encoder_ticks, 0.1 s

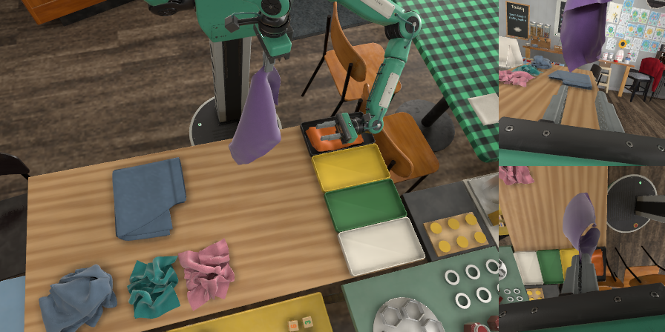R joints 149 15 -123 94 -34 82 141, 494 -31 626, 0 0 -100, -100 -10 0, 2. L joints 42 59 -80 88 -1 65 -129, 494 216 195, 0 -100 9, -100 0 0, 40. Torso joints 781. Base. Camera 1034 -239 1293, -39 13 -91, 25 97 3
3749,2216,654,3115,1662,2977,3658,2,2531,2718,1134,3050,2037,2782,579,40,781,0,0,2048

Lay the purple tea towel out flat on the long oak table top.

3758,2209,639,3114,1674,2972,3708,3,2531,2717,1134,3049,2037,2782,580,40,781,0,0,2048
